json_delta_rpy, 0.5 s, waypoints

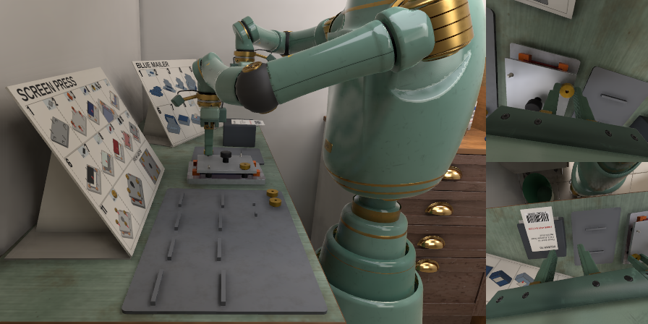R 360 -299 162, 0 0 -100, -13 99 0, 40. L 461 -75 57, 0 0 -100, 7 -100 0, 26. Base. Camera 429 876 334, -6 -95 -31, -100 5 5

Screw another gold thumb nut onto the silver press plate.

{"right": {"position": {"x": 0.4, "y": -0.1, "z": -0.4}}, "left": {"position": {"x": 0.4, "y": -0.3, "z": -1.4}, "rotation": {"roll": -0.1, "pitch": 0.0, "yaw": -52.7}, "grip": 0.21}, "base": {"forward": 0.1, "left": 0.0, "turn_left": 0.0}}
